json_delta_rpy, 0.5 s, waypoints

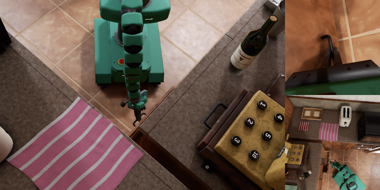R 558 27 169, 66 18 -73, -54 -56 -63, 10. Camera 1171 -200 1874, -41 14 -90, 8 99 12

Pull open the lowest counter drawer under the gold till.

{"arm": {"position": {"x": -73.1, "y": -75.0, "z": -1.2}, "rotation": {"roll": -1.2, "pitch": 0.8, "yaw": -0.5}, "grip": 0.00}}
